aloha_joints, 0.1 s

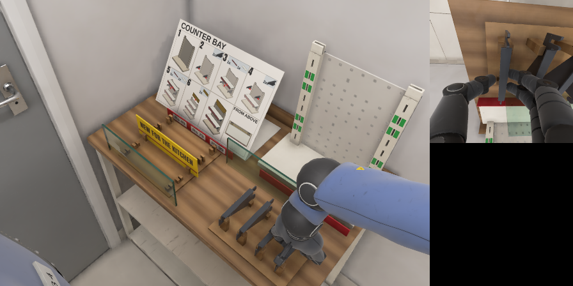R joints 97 42 -123 129 -59 -30 84, 613 -188 64, 30 4 -95, 4 100 6, 21, tips 0 -23 177, 15 21 178, -15 21 178. Torso joints 679. Camera 152 -312 934, 50 43 -75, 65 -76 0
[1.699, 0.732, -2.154, 2.259, -1.026, -0.528, 1.461, 0.14, 0.000, -0.023, 0.177, 0.015, 0.021, 0.178, -0.015, 0.021, 0.178, 0.679]

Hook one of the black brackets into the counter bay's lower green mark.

[1.700, 0.733, -2.154, 2.259, -1.026, -0.528, 1.460, 0.10, 0.000, -0.018, 0.177, 0.015, 0.016, 0.178, -0.015, 0.016, 0.178, 0.679]
